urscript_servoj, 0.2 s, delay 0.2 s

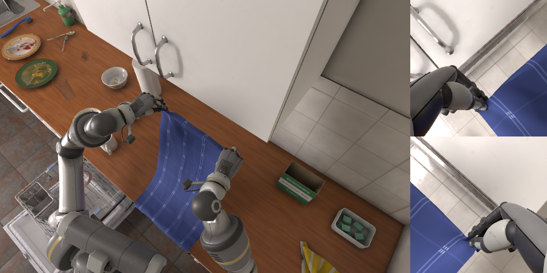R joints 157 38 -60 95 -120 77 -137, 739 -121 436, 66 14 -74, 72 16 67, 0, tips 12 33 105, 20 41 105, 4 41 105, -8 36 47, -18 35 43. L joints 159 45 -64 95 65 -74 40, 739 165 434, 65 -13 -75, -73 15 -67, 0, tips 11 -33 106, 18 -41 105, 6 -43 106, -8 -36 47, -18 -36 42. Torso joints 90. Camera 430 -286 1125, 39 33 -86, 63 -78 -2
servoj([2.7325, 0.6694, -1.0516, 1.6493, -2.0956, 1.3503, -2.3882]) # right
rq_move(255) # right
set_thumb([0.012, 0.033, 0.105]) # right
set_index([0.020, 0.041, 0.105]) # right
set_middle([0.004, 0.041, 0.105]) # right
set_ring([-0.008, 0.036, 0.047]) # right
set_little([-0.018, 0.035, 0.043]) # right
servoj([2.7726, 0.7788, -1.1117, 1.6511, 1.1318, -1.2909, 0.7003]) # left
rq_move(255) # left
set_thumb([0.011, -0.033, 0.106]) # left
set_index([0.018, -0.041, 0.105]) # left
set_middle([0.006, -0.043, 0.106]) # left
set_ring([-0.008, -0.036, 0.047]) # left
set_little([-0.018, -0.036, 0.042]) # left
set_torso([0.090])

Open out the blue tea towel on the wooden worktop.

servoj([2.7723, 0.6705, -0.9747, 1.7085, -2.1158, 1.4181, -2.3772]) # right
set_thumb([0.014, 0.051, 0.098]) # right
set_index([0.017, 0.032, 0.101]) # right
set_middle([0.004, 0.033, 0.101]) # right
set_ring([-0.009, 0.035, 0.047]) # right
servoj([2.6091, 0.6615, -0.7168, 1.7116, 0.9646, -1.5275, 0.6113]) # left
set_thumb([0.014, -0.056, 0.098]) # left
set_index([0.017, -0.032, 0.102]) # left
set_middle([0.005, -0.034, 0.101]) # left
set_ring([-0.009, -0.035, 0.047]) # left
set_torso([0.057])
